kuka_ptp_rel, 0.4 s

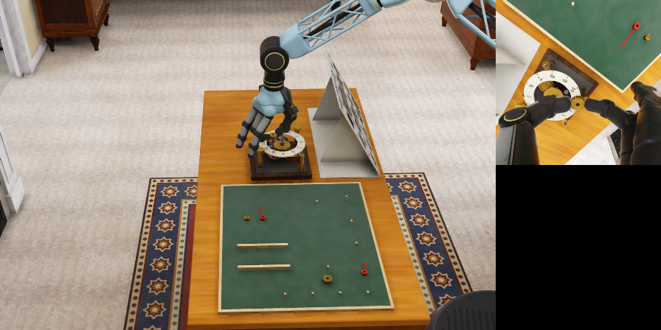R joints 26 57 32 76 -31 56 -35, 854 -106 154, 0 1 -100, 68 73 1, 21, tips 0 -24 158, 30 100 173, 0 20 160, -30 101 174. Torso joints 605. Camera 600 1388 1205, 17 -78 -61, -98 -21 -1

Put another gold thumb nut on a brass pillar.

PTP_REL {A1 2.11, A2 5.89, A3 1.59, A4 -11.60, A5 -1.40, A6 6.04, A7 -16.22}
GRIP(6.0)
